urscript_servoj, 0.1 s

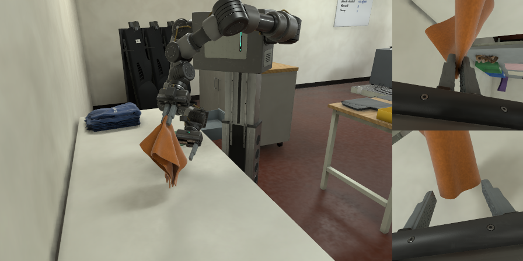R joints 17 10 -77 95 59 -45 12, 505 -14 942, 87 16 -47, 18 -98 0, 73. L joints 101 -12 -122 90 -75 -33 26, 618 8 1131, 73 13 -67, -18 98 -1, 9. Torso joints 924. Base. Camera 1336 561 1446, -80 -48 -36, -51 86 -2
servoj([0.3050, 0.1694, -1.3487, 1.6581, 1.0350, -0.7880, 0.2051]) # right
rq_move(87) # right
servoj([1.7681, -0.2060, -2.1318, 1.5686, -1.3088, -0.5818, 0.4613]) # left
rq_move(234) # left
set_torso([0.924])
set_base([0.000, 0.000, 0.0000])

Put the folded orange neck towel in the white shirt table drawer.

servoj([0.3051, 0.1695, -1.3484, 1.6575, 1.0338, -0.7879, 0.2062]) # right
rq_move(66) # right
servoj([1.7688, -0.2059, -2.1323, 1.5704, -1.3084, -0.5826, 0.4581]) # left
rq_move(244) # left
set_base([0.000, 0.000, -0.0001])
